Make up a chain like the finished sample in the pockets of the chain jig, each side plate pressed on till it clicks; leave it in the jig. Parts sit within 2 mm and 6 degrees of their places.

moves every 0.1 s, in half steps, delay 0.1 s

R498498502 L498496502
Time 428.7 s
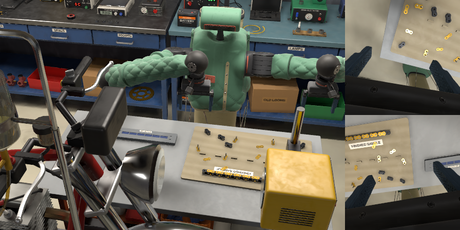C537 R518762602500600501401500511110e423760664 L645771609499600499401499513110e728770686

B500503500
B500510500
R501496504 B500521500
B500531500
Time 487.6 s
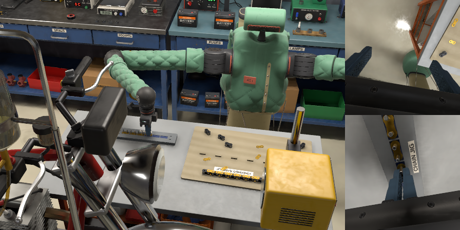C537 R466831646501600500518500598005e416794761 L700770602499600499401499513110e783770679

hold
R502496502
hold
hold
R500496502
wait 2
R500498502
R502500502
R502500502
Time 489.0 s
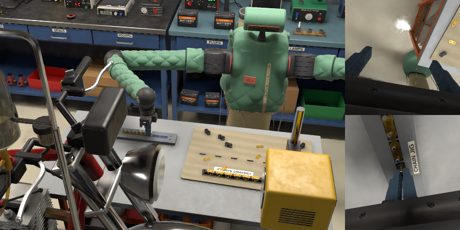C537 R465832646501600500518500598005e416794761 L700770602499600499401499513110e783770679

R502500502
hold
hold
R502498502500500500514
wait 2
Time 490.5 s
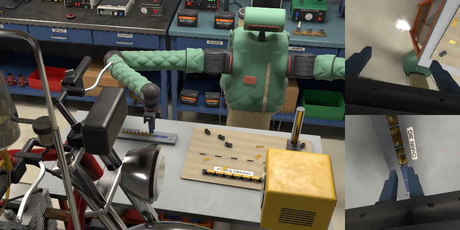C537 R472824643501600500518500598023e416791754 L700770602499600499401499513110e783770679

R598496466500498500500e516474408
R596498467e518474409
R596498469e522476409
R598498466e526476406
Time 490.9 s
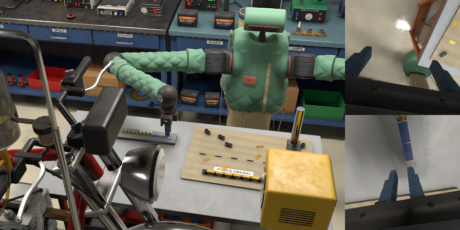C537 R492823636500600501517499599020e419785738 L700771602499600499401499513110e783770679

R597496464e529476403
R595496463e535476402
R593496465500498500500e538478404
R594498467e542482405
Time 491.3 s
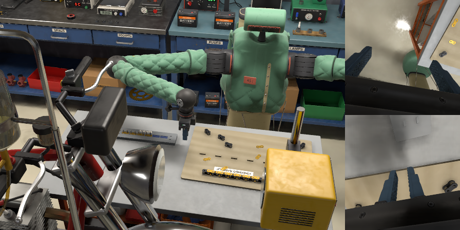C537 R512823628500600501517499599020e425780719 L700770602499600499401499513110e783770679

R596496467498498498500e548480404
R592498467e549484410
R594496467e555482407
R592498467500498500500e557486411
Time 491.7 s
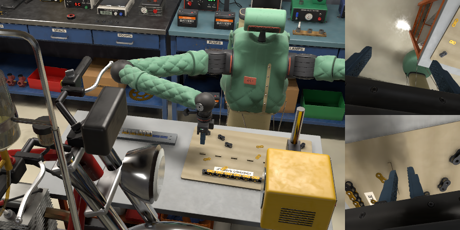C537 R532823621500600500516500599020e434775701 L700770602499600499401499513110e783770679

R590498468e560488414
R594498467e566490413
R594496467e568490415
R593498465e571492418
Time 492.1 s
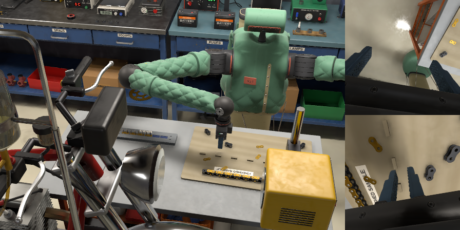C537 R548823614500600501515499599020e446771684 L700771602499600499401499513110e783770679

R589498466500498498500e572494424
R591498465e576496425
R593498465e580496427
R593498465
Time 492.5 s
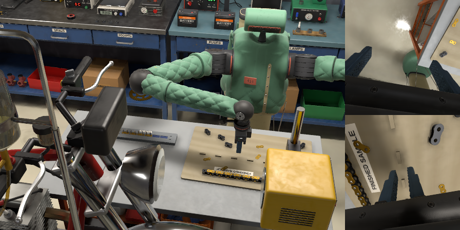C537 R571823606500600501514499599020e461769669 L700771602499600499401499513110e783770679

R591498465498498500500
R592498467
R590498468
R590498468e588500446
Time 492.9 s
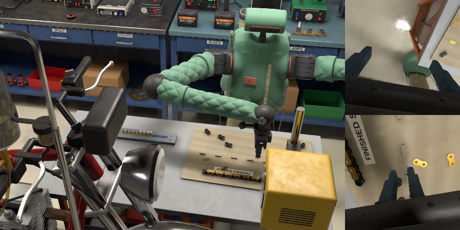C537 R591823598500600501513499599020e478768656 L700771602499600499401499513110e783770679

R592498467e592498447
R591498465498498498500e595502451
R591496465
R592500467
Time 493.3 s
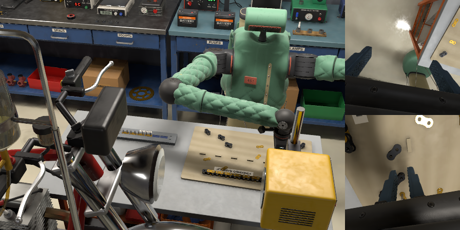C537 R610823591500600500513500599020e496766646 L700770602499600499401499513110e783770679

R583508473
R571520477500498500500
R548520483
R530516488
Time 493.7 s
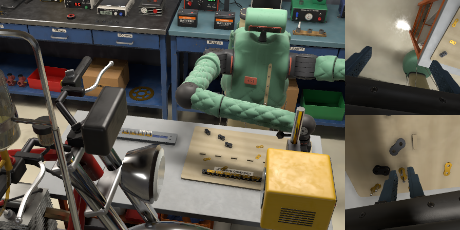C537 R628826584500600501512499599020e513768639 L700771602499600499401499513110e783770679

R513508496
hold
hold
hold
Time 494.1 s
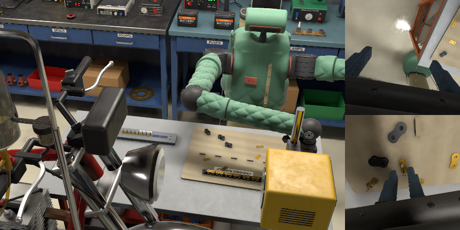C537 R632828583500600501511500599020e517769637 L700771602499600499401499513110e783770678

hold
R496498503
R494498503
hold
hold
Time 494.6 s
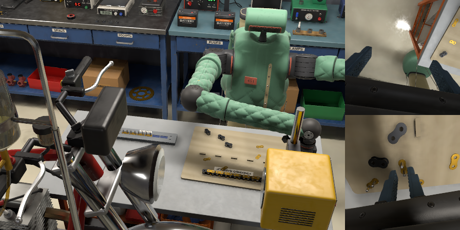C537 R632828583500600500511500599020e517769637 L700771602499600499401499513110e783770679

hold
R499500504
R499504504
R499508504500498500500
R499510504500496500500
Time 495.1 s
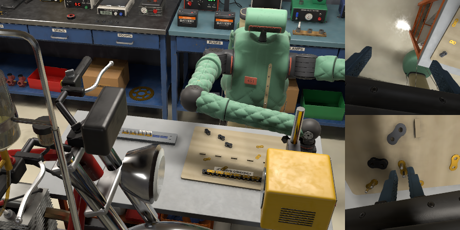C537 R632829583500600500511500599020e517770637 L700771602499600499401499513110e783770679

R499512504
R498512502
R498508502
R498504502
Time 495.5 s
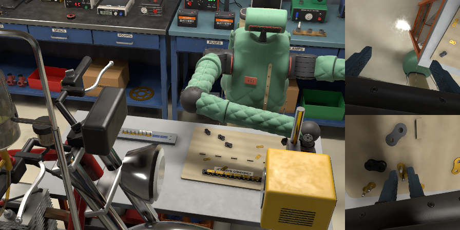C537 R632833583500600501510499600020e517771637 L700771602499600499401499513110e783770679

R498500502
hold
hold
R498496502500500498480
hold
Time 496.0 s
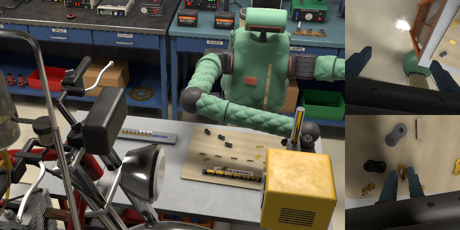C537 R632833583500600501510500600020e517772637 L700771602499600499401499513110e783770679

hold
hold
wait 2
R498476502
R493456505
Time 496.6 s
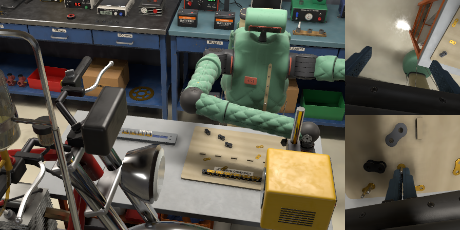C537 R632833583501600500510499600005e516772637 L700771602499600499401499513110e783770679

R470444513
R439450525e457476520
R417466533500502500500e432484526
R407484539
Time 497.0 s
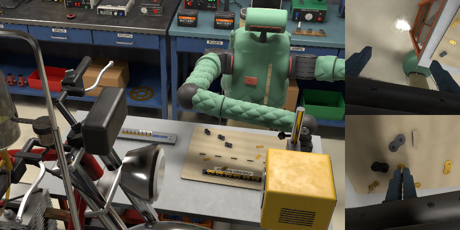C537 R626824585501600500510500600005e510767640 L700771602499600499401499513110e783770678

R401496540
R401498540500502502500
R403496540
R405496539
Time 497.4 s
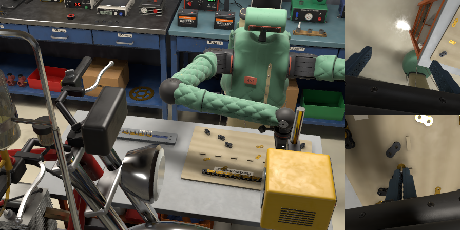C537 R606822593500600500511500599005e491766648 L700771602499600499401499513110e783770679

R402496542502502500500e421510549
R404496542e424508550
R401494540e424510554
R403494538500502500500e427512556
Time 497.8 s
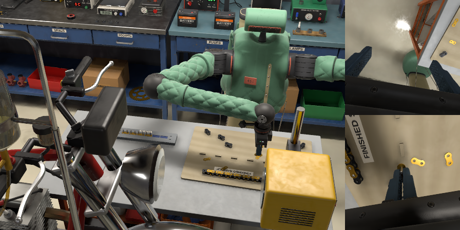C537 R586822601500600500512500599005e473767659 L700771602499600499401499513110e783770679

R405498537e431516557
R401498540
R403498540
R403498538500502502500
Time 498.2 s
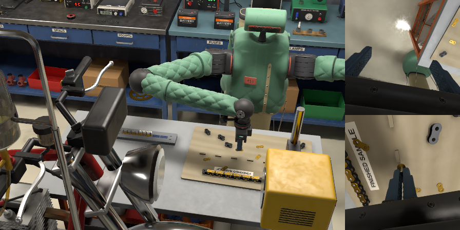C537 R566822609501600500513500599005e456769673 L700770602499600499401499513110e783770679

R403498538e439516570
R405498539e444516571
R401498540502502500500e442520575
R403496538e447520577
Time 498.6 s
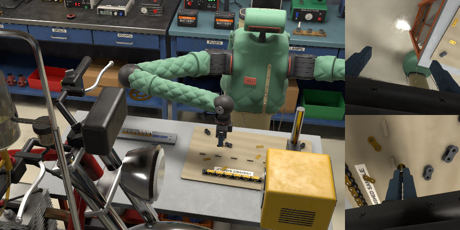C537 R546822616500600500514500599005e442772689 L700771602499600499401499513110e783771679

R401498540500502500500e449522580
R402500542e452526582
R402498542e456524583
R400498542500502500500e460524584
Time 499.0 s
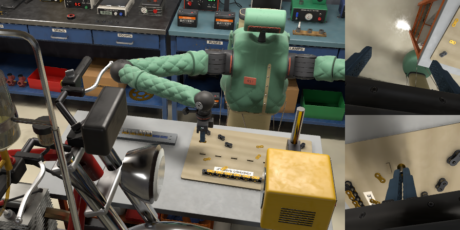C537 R526822624500600500515500599005e431777707 L700770602499600499401499513110e783770679

R403498540e466526581
R403496538e471524578
R403498540e475526578
R405496539500502502500e477524577
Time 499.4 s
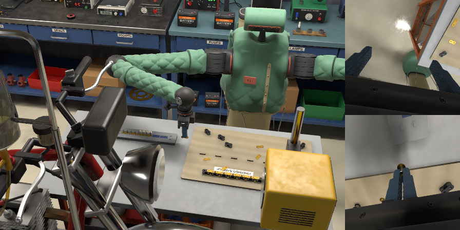C537 R506822632501600500516500599005e422782727 L700771602499600499401499513110e783770679

R407496539e482522572
R409500537500502500500e486524570
R418512533e489524563
R434526528
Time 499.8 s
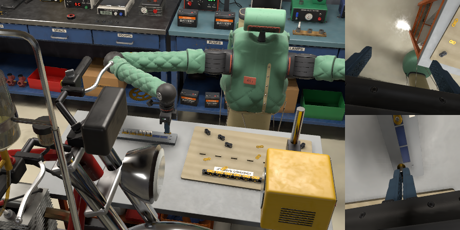C537 R486822640500600500517500599005e418787745 L700770602499600499401499513110e783770679

R453530521
R470524513
R487512506
hold
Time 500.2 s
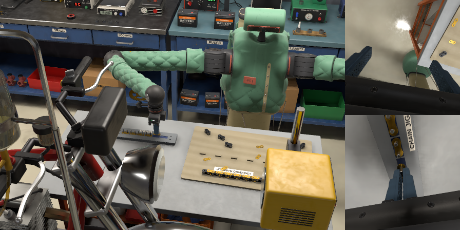C537 R475828644501600500517500599005e416791755 L700770602499600499401499513110e783770679

hold
hold
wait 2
R504496501
hold
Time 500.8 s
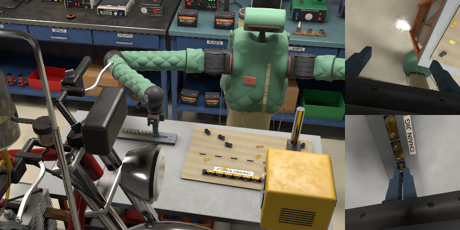C537 R474829644500600500517500599005e416792755 L700770602499600499401499513110e783770678

hold
hold
R500500502500502500500
R498504502
R498506502
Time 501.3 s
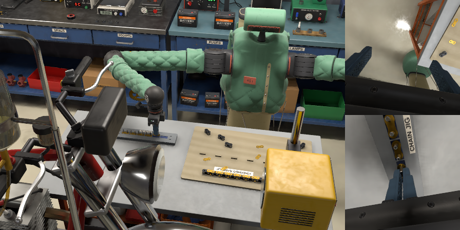C537 R475829644500600500518500598005e416792755 L700770602499600499401499513110e783770679

R500506502
hold
hold
hold
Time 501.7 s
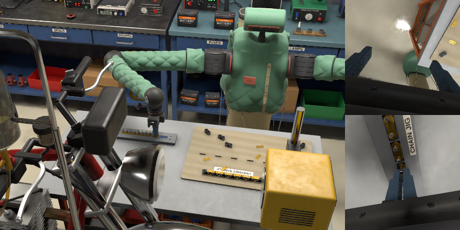C537 R474830644500600500518500598005e416792756 L700770602499600499401499513110e783770679

hold
R500498502
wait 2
R500498502
R500500502
hold
R502500502
R502500502
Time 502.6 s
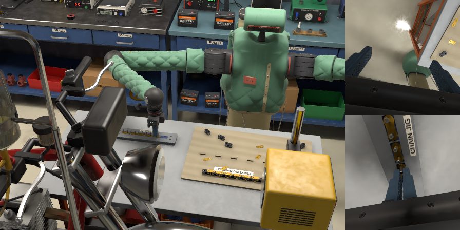C537 R474831644500600500518500598005e416792756 L700770602499600499401499513110e783770679

hold
R500500502
R500500502
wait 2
R500500502500502500514
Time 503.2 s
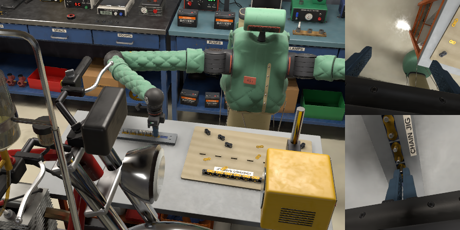C537 R474832644500600500518500598005e416792756 L700770602499600499401499513110e783770679

hold
hold
hold
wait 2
R502478502
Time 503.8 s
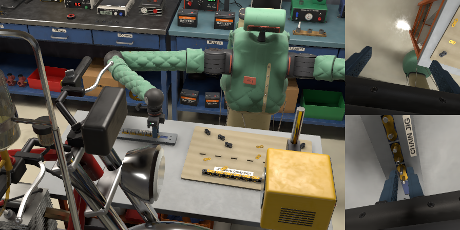C537 R474832644500600500519500598019e416792756 L700770602499600499401499513110e783770678

R508458499500500500504
R536452485500508500500
R566460470500516500500
R584474459500518502500e516466406
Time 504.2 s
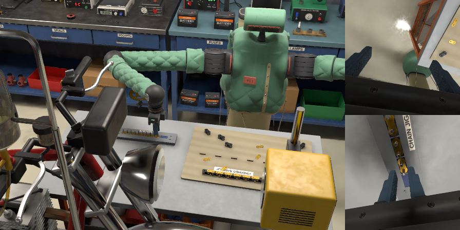C537 R477826643501600500521500598022e417791752 L700770602499600499401499513110e783770679

R592488455500518502500e521464399
R592496455500516500500e523470400
R594496455500516498500e528472397
R592498457500516498503e533476399
